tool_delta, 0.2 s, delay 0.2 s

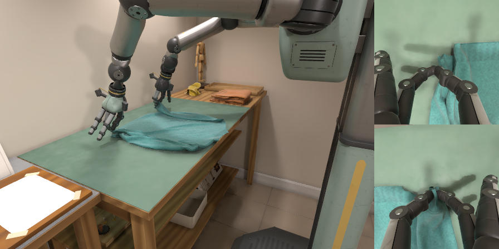R -161 332 1186, -33 93 19, 49 0 87, 0, tips 0 -13 146, 23 84 143, 0 5 148, -23 84 143. L -300 334 840, -27 95 15, 49 0 87, 0, tips 0 3 144, 23 -85 143, 0 -5 147, -23 -86 142. Base. Camera 1207, 0 36 93, 100 1 0

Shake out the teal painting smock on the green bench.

R500508484500500500499t500516493i500504497m500476487r500504498 L501492488500500500500t500502500i500487491m500501499r500491493 B500500500
